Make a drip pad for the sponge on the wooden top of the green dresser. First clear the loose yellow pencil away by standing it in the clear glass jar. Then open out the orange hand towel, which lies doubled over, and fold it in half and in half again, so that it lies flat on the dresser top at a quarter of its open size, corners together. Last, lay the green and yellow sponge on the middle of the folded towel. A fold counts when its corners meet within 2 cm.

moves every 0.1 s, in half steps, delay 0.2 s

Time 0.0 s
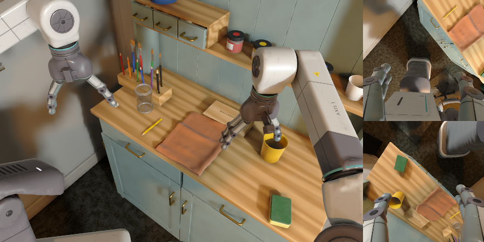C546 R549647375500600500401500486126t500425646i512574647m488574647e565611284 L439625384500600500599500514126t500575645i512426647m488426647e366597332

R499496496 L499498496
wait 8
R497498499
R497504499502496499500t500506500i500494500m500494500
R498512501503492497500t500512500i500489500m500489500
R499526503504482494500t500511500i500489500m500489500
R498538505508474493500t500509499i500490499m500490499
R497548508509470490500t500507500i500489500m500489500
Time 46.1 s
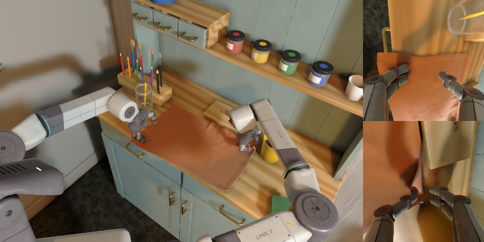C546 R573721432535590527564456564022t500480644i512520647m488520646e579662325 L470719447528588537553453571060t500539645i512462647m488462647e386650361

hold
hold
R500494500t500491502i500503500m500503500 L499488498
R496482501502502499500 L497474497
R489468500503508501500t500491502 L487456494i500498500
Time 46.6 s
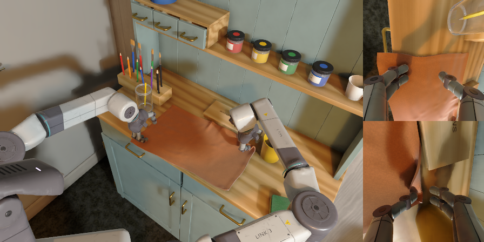C546 R573721433534590527564457564024t500479644i512520646m488520646e578662326 L470719447528588537553453571060t500539645i512462646m488462647e386650361

R481456495501514504500 L477444490500502500500i500502500m500501500
R473458485502522506500t500499500e494486517 L460444486498502501500
R468470478503530507500t500504499 L449456481i500503500
R464478476503534507500t500506499 L444464479496500501500m500501500
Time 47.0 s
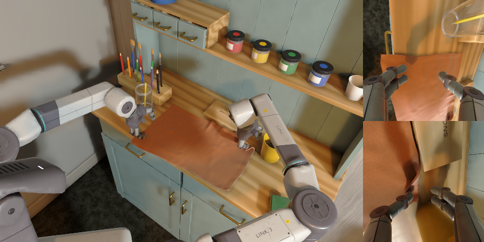C546 R572716433535590526568457560035t500470647i512523647m488523646e578662327 L468712447528588537554453570062t500539645i512459647m488460647e383645360

R464482474502536510500 L442466480
R464482474502536510500 L442468480496500501500
R465482473502536510500 L442468480496500501500
R465482473502536510500 L442468480497500503500
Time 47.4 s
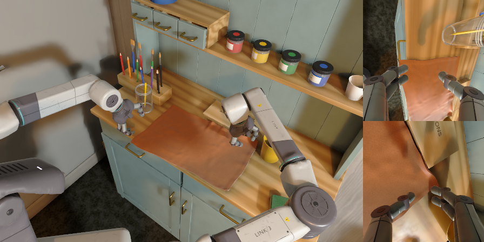C546 R563711428534592518584462538030t500475646i512523647m488523646e577660328 L455703443527589536554455571061t500539645i512462647m488461647e368635358

R467484472502536510500 L443468482
R471488471502536510500 L446466483496500501500
R475494469502536510500 L447466487
R480498465504536509500 L448466489496500501500e471488488
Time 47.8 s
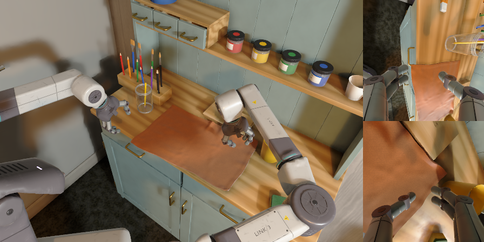C546 R557708423531594512593467516030t500476646i512523647m488523646e577659329 L444698439526590534555457572061t500539645i512462647m488461647e360631356

R483500464502536510500 L451468490e476486488
R483502464502536510500 L451466492499500503500
R481504464502534510500 L451466492
R483504464502536510500 L449466492496500501500
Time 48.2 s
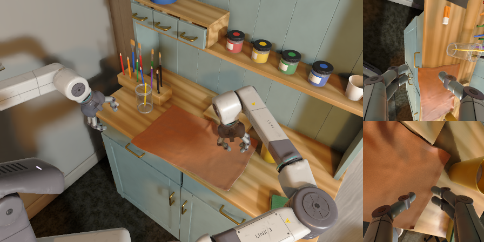C546 R552708415526596505596475486030t500476646i512523647m488523646e578660326 L432690437525591532555459573061t500539645i512462647m488461647e349626351

R483502464504536509500 L451466492
R483502464504536509500 L451466492
R483502462502536510500 L449464490499500503500
R483502462503534512500 L451466490497500503500
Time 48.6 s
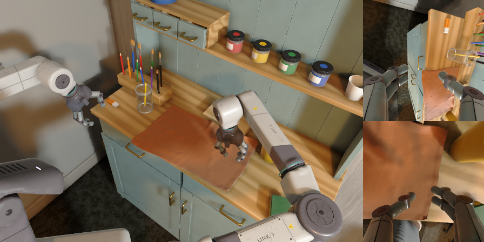C546 R549710407520598502590482460030t500476646i512523647m488523646e580661322 L422683436524592531556461573061t500539645i512462647m488461647e342624348

R483504464503536512500 L451466490
R483502464502536510500 L449466492498500501500
R481502464502536510500 L449466492498500501500
R483502464502536510500 L451466492496500501500
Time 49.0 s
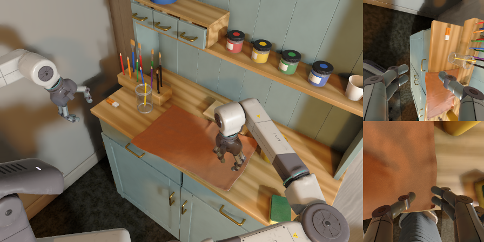C546 R545711400512599499578490438030t500476646i512523647m488523646e582662316 L412676434523593530556463574061t500539645i512462647m488461647e336622344

R483504462502536510500 L451464492
R484502465502532510500 L455468490499500503500e488492487
R487502468503530507500 L460472490499500503500e491492488
R490500476502522506500 L470480495e497498497
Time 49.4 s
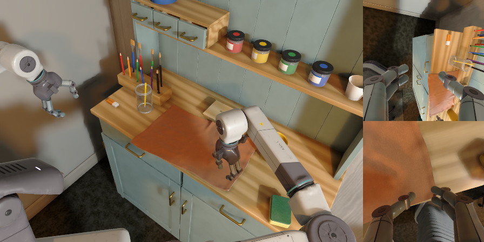C546 R542712393505600499561496421030t500476646i512523647m488523646e583662310 L402670433522593528556464574061t500539645i512462647m488461647e332621341

R492498486501512504500 L480486497
L490494497
L497496497
hold
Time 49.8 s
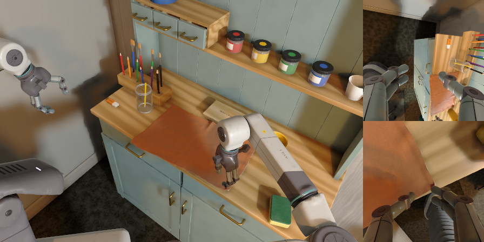C546 R539713388501600500547500412030t500476646i512523647m488523646e583663305 L396666432521594527557465575061t500539645i512462647m488461647e329620338

hold
R498498494503506501500t500497500i500503500m500503500
R500500494508512503500t500494500i500506500m500506500
R500502489513518506500e505510470
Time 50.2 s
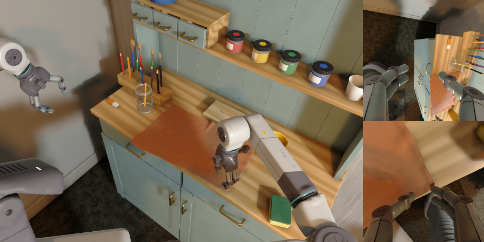C546 R539713388500600500547500412030t500476646i512523647m488523646e584663305 L396666432521594527557465575061t500539645i512462647m488461647e329619338

R499504487518524508500e503514458
R499506487521528509500
R499506487521530509500
R499508486521530509500
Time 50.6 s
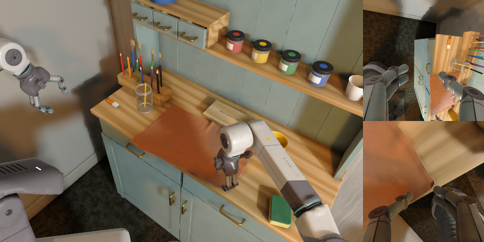C546 R539715387496599511532511406041t500470646i512528647m488529646e584666295 L396666432521594527557465575061t500539645i512462647m488461647e329619338

R499506487521528509500
R499506487521528509500
R499506486521530509500
R499506486521530509500e488516453
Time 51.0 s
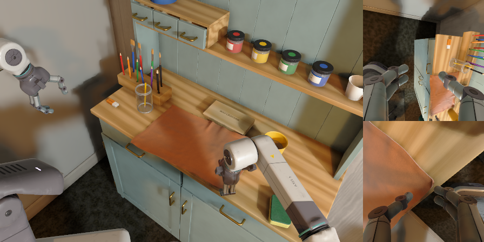C546 R540716385494597525513526404042t500470646i512529647m488529646e583667285 L396666432521594527557465575061t500539645i512462647m488461647e329619338

R499508487521530509500e488518449
R499508487521528509500e485514457
R499506487520528507500e486514454
R499508486520530507500e485510457
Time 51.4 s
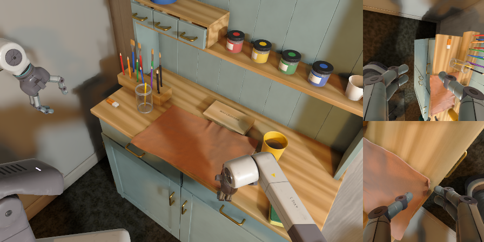C546 R540719383496590543487542410042t500470646i512529647m488529646e580671270 L396666432521594527557465575061t500539645i512462647m488461647e330619338

R497508488521528509500e483512457
R498512490518524508500
R500518494513518506500
R501526497508510503500
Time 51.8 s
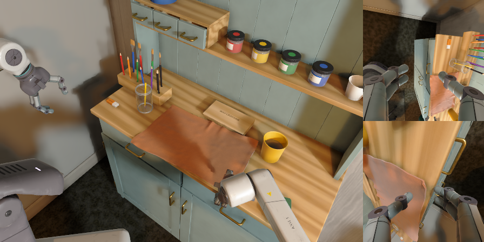C546 R540721381501583556466553423042t500470646i512529647m488529646e576674260 L396666432521594527557465575061t500539645i512462647m488461647e330619338

R502530499503504501500
R499524498
R497514497
R494504491
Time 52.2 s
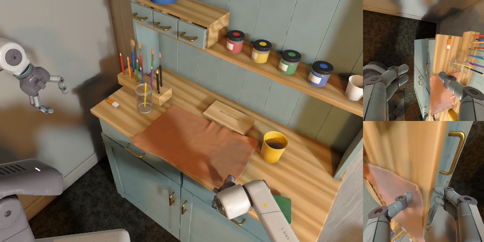C546 R540727381503580560459556428042t500470646i512529647m488529646e575673259 L396666432521594527557465575061t500539645i512462647m488461647e330619339

R490502485
R485500480500500500500e494506491
R482500477t500503499e494506490
R485500478t500504499e494504491
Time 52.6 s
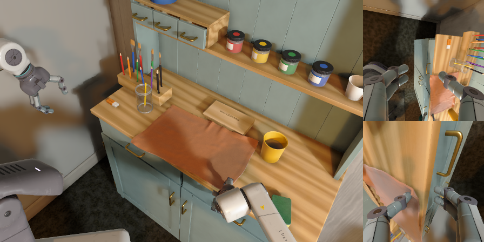C546 R539729380503580560460556428044t500467646i512529647m488529646e575673258 L396666432521594527557465575061t500539645i512462647m488461647e330619338

R489498483t500505499
Rt500505499
Rt500505499
Rt500505499
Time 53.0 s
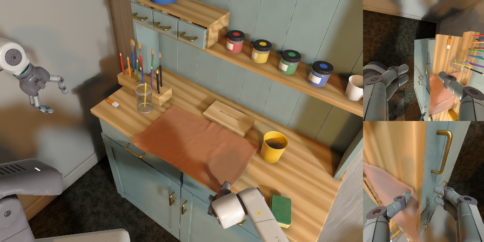C546 R536729376503580561460556428044t500468645i512529647m488529646e573674254 L396666432521594527557465575061t500539645i512462647m488461647e330619338

Rt500505500
Rt500502500i500497500m500498500
R499498496t500500501i500495500m500496500
R499496496t500499500i500495500m500496500
R499496498i500495500m500496500
R500494500i500495500m500496500
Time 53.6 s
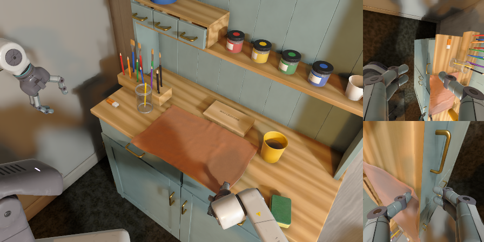C546 R536728376503580560459556428041t500468646i512525647m488526646e572674254 L396666432521594527557465575061t500539645i512462647m488461647e330619339

Ri500495500m500496500
R499492498i500495500m500496500
R500492500i500495500m500496500
R501492502i500495500m500496500
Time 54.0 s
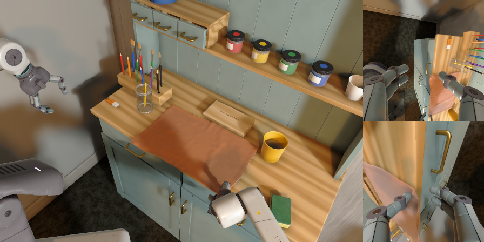C546 R536728376503580560459556428036t500468646i512519647m488522646e573674255 L396666432521594527557465575061t500539645i512462647m488461647e330619339

R501492502i500495500m500496500
R501492502i500495500m500496500
R501492504i500495500m500496500
R501492504i500495500m500496500
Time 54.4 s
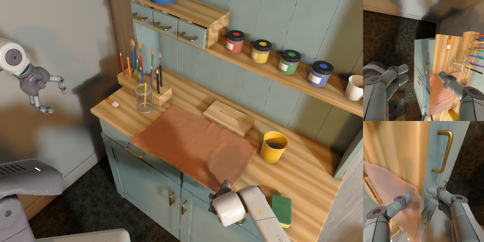C546 R537727377503580560459556428031t500468646i512514647m488518646e573674255 L396666432521594527557465575061t500539645i512462647m488461647e330619338

R501492502i500495500m500496500
R501492502i500495500m500496500
R501494502i500495500m500496500
R501494502m500496500
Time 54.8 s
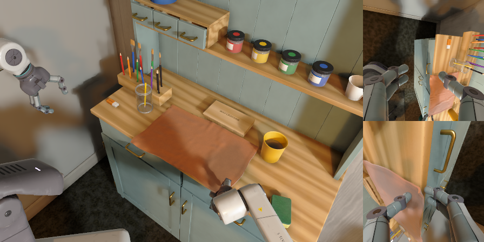C546 R537726378503580560459556428025t500468646i512508647m488513646e574674256 L396666432521594527557465575061t500539645i512462647m488461647e330619338

Ri500495500m500496500
R500496500i500499499m500496500
Ri500499499m500495500
Rm500495500
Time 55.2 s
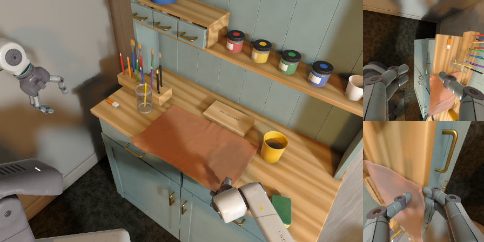C546 R537726378503580560459556428022t500468645i512506648m488508646e574674257 L396666432521594527557465575061t500539645i512462647m488461647e330619338

Rm500495500
Rm500495500
Rt500502500i500497499m500499500
Rt500506499i500494498m500498498
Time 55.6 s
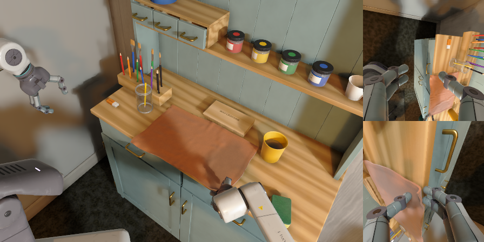C546 R537726378503580560459556428020t500468645i512507647m488503647e574674257 L396666432521594527557465575061t500539645i512462647m488461647e330619339

Rt500507499i500493498m500498498
hold
Ri500493498m500498500
Rt500502500i500492498m500498500
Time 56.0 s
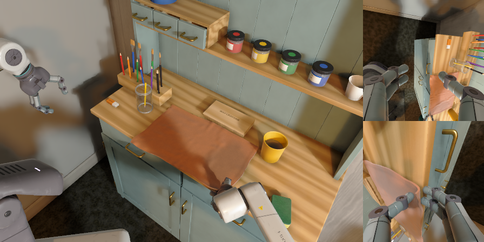C546 R537726378503580560459556428012t500474645i512506647m488500645e574674257 L396666432521594527557465575061t500539645i512462647m488461647e330619339

Rt500502500i500492497m500497500
Rt500502500i500492497
Rt500502500i500491497m500498500
Rt500502500m500498500
R500496500i500493497m500501500
R500496500i500502498m500510501
R499496498t500500501i500512499m500520502
R499498498i500515499m500522501
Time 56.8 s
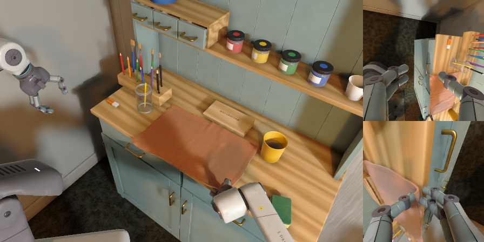C546 R537726378503580560459556428006t500478645i512505648m488497645e574674257 L396666432521594527557465575061t500539645i512462647m488461647e330620339

R499500498i500514500m500516501
R502502499501500497500i500508500
R502504499
R502504499i500501500
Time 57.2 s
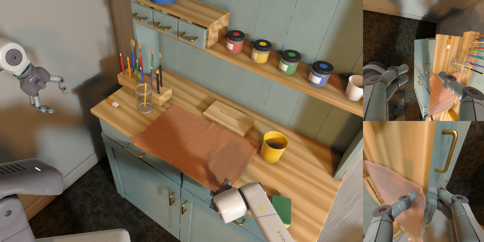C546 R538726378503580560459556428024t500478645i512519647m488519647e574674257 L396666432521594527557465575061t500539645i512462647m488461647e330619339

R499502496
R494500491
R490500487
R489498483
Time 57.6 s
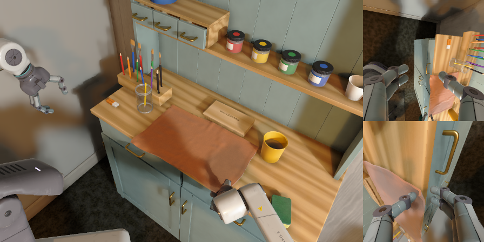C546 R538727378504580560460557428027t500477646i512521647m488521647e574673257 L396666432521594527557465575061t500539645i512462647m488461647e330619338

R490498485t500502500e497506497
Rt500503499
hold
Rt500504499
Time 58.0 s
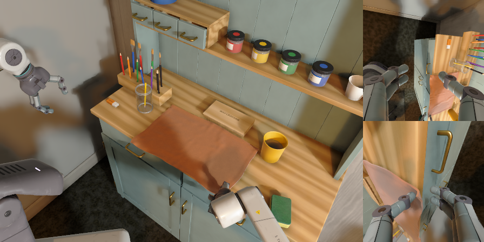C546 R536727376504580560460557428028t500476646i512521647m488521647e573674255 L396666432521594527557465575061t500539645i512462647m488461647e330619339

hold
R499496496t500506500i500495500m500495500
R499492496t500501500
R499490498i500495500m500494500
R501490502t500499500i500495500m500494500
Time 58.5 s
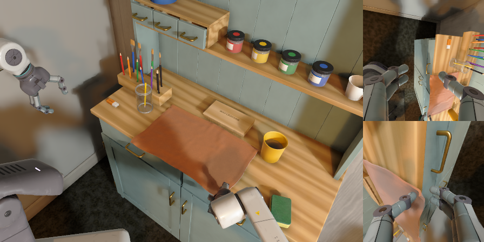C546 R536727376504580560460557428022t500479646i512518647m488518647e573674254 L396666432521594527557465575061t500539645i512462647m488461647e330620339

R502490506t500499500i500495500m500494500
R502492506i500495500m500494500
R502492506i500495500m500494500
R502492506i500495500m500494500
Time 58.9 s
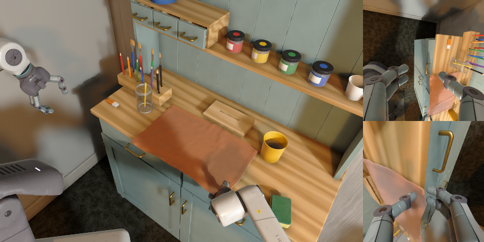C546 R537726377504580560460557428017t500478646i512513647m488511647e573674256 L396666432521594527557465575061t500539645i512462647m488461647e330619339

R501492504i500494500m500494500
Ri500494500m500494500
Ri500494500m500494500
Ri500494500
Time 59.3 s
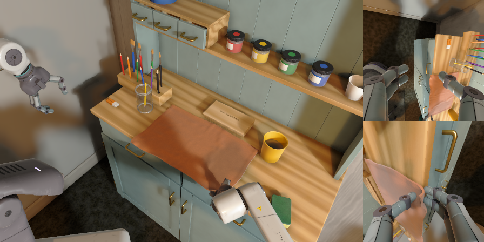C546 R537725378504580560460557428012t500477646i512507647m488505647e574674257 L396666432521594527557465575061t500539645i512462647m488461647e330619338

Rt500504499i500498499m500497499
Rt500508498i500495497m500496497
Rm500496497
hold
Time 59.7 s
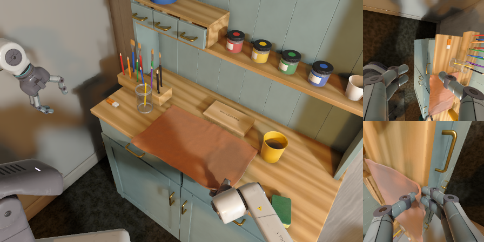C546 R537725378504580560460557428004t500481645i512504647m488500646e574674257 L396666432521594527557465575061t500539645i512462647m488461647e330619338

Ri500495498
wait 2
R499494496
R496492495
R496490495
R499490496t500503499
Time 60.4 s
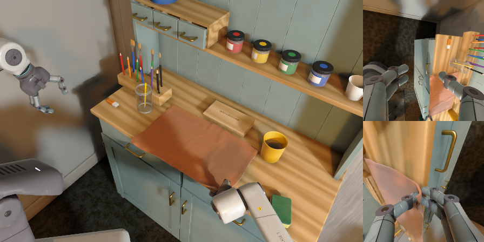C546 R537725378504580560460557428000t500483644i512502646m488499645e574674256 L396666432521594527557465575061t500539645i512462647m488461647e330619339

R499490496m500497499
R499488496t500501500i500499500m500498500
R497486499
R499484503
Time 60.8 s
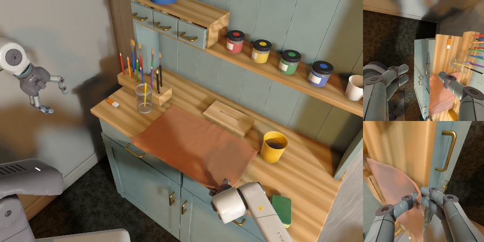C546 R537723377504580560460557428000t500483644i512501646m488499646e573674256 L396666432521594527557465575061t500539645i512462647m488461647e330619339

R500480504t500502499i500498499
R500478504e507506517
R499484503
hold
